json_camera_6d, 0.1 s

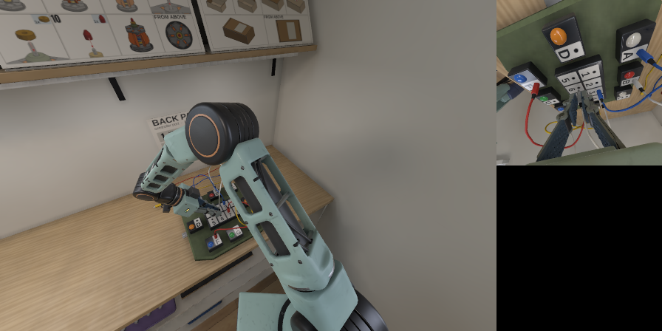R -134 187 680, 56 45 70, -42 -57 71, 11. Head 2 42. Camera 683, 0 -74 -67
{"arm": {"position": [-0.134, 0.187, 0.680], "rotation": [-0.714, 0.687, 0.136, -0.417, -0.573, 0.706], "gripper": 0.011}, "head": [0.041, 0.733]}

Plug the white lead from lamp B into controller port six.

{"arm": {"position": [-0.134, 0.188, 0.681], "rotation": [-0.714, 0.687, 0.135, -0.417, -0.573, 0.705], "gripper": 0.000}, "head": [0.041, 0.731]}
